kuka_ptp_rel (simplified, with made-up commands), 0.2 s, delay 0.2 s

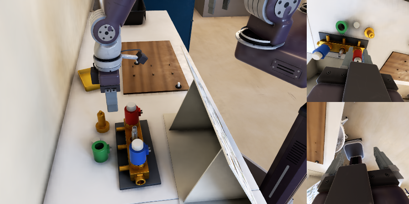R joints -6 27 17 100 0 36 6, 453 -146 217, 0 0 -100, 0 -100 0, 94. L joints 65 35 27 85 1 32 -6, 241 574 141, 1 0 -100, 87 -50 1, 30. Torso joints 781. Base. Camera -235 828 571, 59 -51 -63, -64 -77 2

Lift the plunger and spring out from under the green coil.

R: PTP_REL {A1 0.02, A2 0.06, A3 -0.01, A4 -0.07, A5 0.01, A6 0.03, A7 -0.03}
L: PTP_REL {A1 3.35, A2 -2.10, A3 1.22, A4 2.68, A5 0.01, A6 -1.78, A7 -3.38}
